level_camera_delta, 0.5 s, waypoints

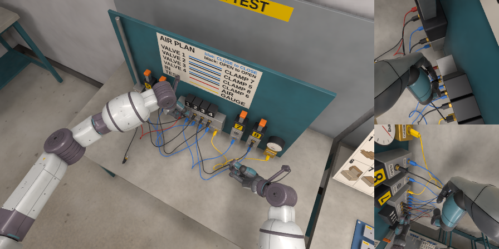R 151 974 327, -76 3 65, 2 100 -1, 8, tips 24 38 133, 26 78 135, 9 54 93. L -34 1018 591, 69 72 -9, 67 -68 -30, 0, tips 23 -45 133, 28 -71 135, 9 -56 79. Base. Camera 1949, -3 88 47, 100 3 0

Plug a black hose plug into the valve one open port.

R500500500500500500499t500500500i500500500m500500500 L504499508500500500501t504480489i504519488m500500500 B500500500
